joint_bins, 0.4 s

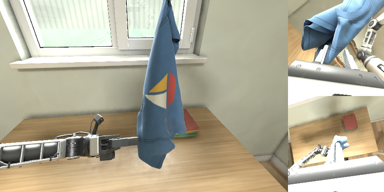R joints 145 19 -94 71 -69 102 53, 444 -85 1417, 50 0 -87, 1 -100 0, 3. L joints 77 37 -110 90 27 56 -91, 414 -17 1058, -15 -97 20, -70 25 67, 47. Torso joints 461. Base. Head -6 29. Camera 131 -9 1362, 87 -9 -48, -10 -100 0

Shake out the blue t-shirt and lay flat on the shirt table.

128 127 128 126 128 129 127 12 130 123 127 128 132 124 126 109 127 128 128 128 128 128
